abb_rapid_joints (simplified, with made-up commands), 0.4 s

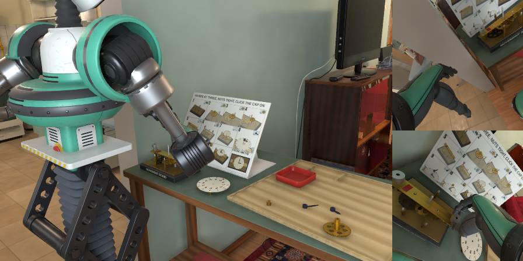R joints 25 17 -61 107 -3 -85 61, 403 24 920, 1 -1 -100, 100 2 1, 17, tips 15 31 124, 24 63 125, 7 63 125, -10 41 57, -21 41 52. L joints -57 20 37 139 45 -54 -8, 228 382 941, 0 0 -100, -100 0 0, 96, tips 15 12 123, 21 -106 124, 4 -106 125, -13 -107 122, -28 -104 102. Torso joints 396. Base. Camera -469 -890 1390, 69 66 -29, 68 -73 -5
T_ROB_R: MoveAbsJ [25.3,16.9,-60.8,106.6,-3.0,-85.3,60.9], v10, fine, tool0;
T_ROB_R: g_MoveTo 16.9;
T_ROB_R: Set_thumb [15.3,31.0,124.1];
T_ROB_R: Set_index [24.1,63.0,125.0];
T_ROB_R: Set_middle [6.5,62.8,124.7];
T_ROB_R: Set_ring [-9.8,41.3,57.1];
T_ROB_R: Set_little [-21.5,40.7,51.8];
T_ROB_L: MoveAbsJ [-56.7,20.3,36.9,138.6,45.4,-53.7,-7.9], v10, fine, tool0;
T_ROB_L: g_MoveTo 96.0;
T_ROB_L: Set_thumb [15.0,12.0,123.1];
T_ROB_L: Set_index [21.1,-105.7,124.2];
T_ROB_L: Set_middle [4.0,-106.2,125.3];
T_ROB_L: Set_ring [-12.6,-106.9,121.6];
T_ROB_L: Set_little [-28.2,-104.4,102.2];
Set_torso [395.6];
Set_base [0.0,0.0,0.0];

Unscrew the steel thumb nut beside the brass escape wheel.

T_ROB_R: MoveAbsJ [36.9,30.9,-64.8,105.4,37.4,-57.8,12.7], v150, fine, tool0;
T_ROB_R: g_MoveTo 2.0;
T_ROB_R: Set_thumb [16.5,48.3,118.2];
T_ROB_R: Set_index [22.9,55.8,122.7];
T_ROB_R: Set_middle [6.4,57.8,122.8];
T_ROB_R: Set_ring [-10.2,43.7,55.4];
T_ROB_R: Set_little [-21.4,41.3,51.5];
T_ROB_L: MoveAbsJ [-56.7,20.3,37.0,138.4,45.6,-53.6,-8.0], v10, fine, tool0;
